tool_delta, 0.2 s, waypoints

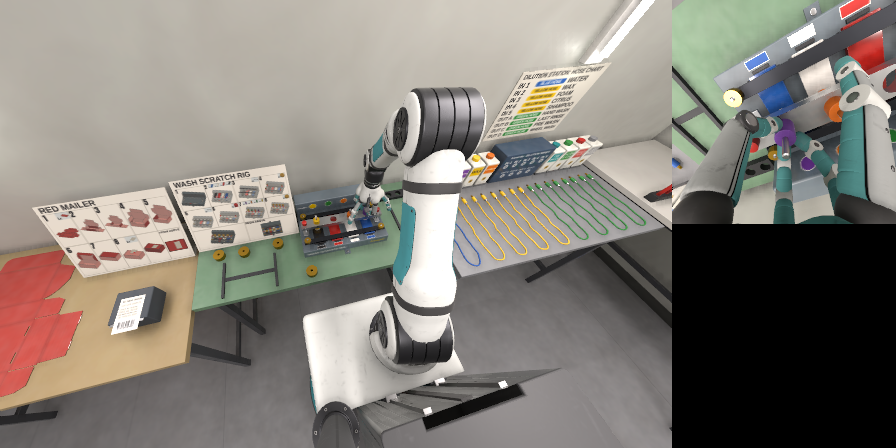R 127 719 585, -1 100 0, -39 -1 92, 20, tips 0 -17 146, 89 -29 145, 11 16 146, -10 15 146, -89 -29 145. Base. Head -14 54. Camera 837, 0 81 58, 100 0 0

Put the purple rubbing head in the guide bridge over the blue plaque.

R500500503500500500485t501520487i500500500m488483488r512484488l500500500 B500500500
